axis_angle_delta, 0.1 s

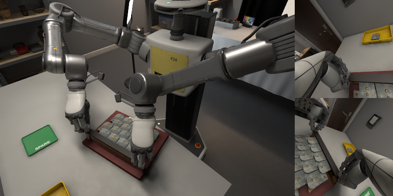R 593 -67 94, 0 0 -100, 80 60 0, 17, tips 16 34 134, 26 68 135, 7 66 135, -11 47 60. L 562 187 92, 0 -1 -100, -80 -60 1, 25, tips 15 -30 134, 26 -71 135, 7 -72 135, -11 -43 71. Base. Camera 772 408 589, -58 -50 -64, -63 78 -4

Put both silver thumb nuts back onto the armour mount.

right position: 0.0 0.0 -0.1; gripper: 0.2; thumb: -0.1 1.1 -0.3; index: -0.1 -0.5 -0.1; middle: 0.0 -0.5 -0.2; ring: 0.0 0.0 0.0
left position: 0.0 0.0 0.0; gripper: 2.5; thumb: 0.0 0.0 0.0; index: 0.0 0.0 0.0; middle: 0.0 0.1 0.0; ring: 0.0 0.0 0.0
base: 0.0 0.0 0.0
